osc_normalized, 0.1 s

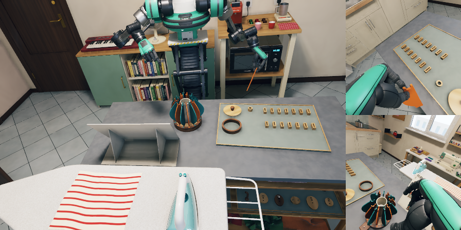R 473 -149 1175, -1 39 -92, 95 30 12, 48, tips 15 4 125, 15 91 126, 6 44 75, -10 40 66, -21 39 60. L 358 412 1002, 18 -29 -94, -34 -91 21, 0, tips 15 -41 124, 17 -54 125, 6 -45 63, -10 -43 56, -22 -42 51. Base. Camera 1655 85 1764, -76 -13 -63, -6 99 -13

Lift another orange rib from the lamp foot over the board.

[0.006, 0.050, -0.084, -0.022, 0.019, -0.183, 0.26, 0.000, 0.016, 0.000, 0.000, 0.000, 0.000, 0.000, 0.000, 0.000, 0.000, 0.000, 0.000, 0.000, 0.000, 0.000, 0.042, 0.002, -0.004, -0.048, 0.018, 0.025, 1.00, 0.000, 0.000, 0.000, 0.000, 0.000, 0.000, 0.000, 0.000, 0.000, 0.000, 0.000, 0.000, 0.000, 0.000, 0.000, 0.000, 0.000, 0.000]
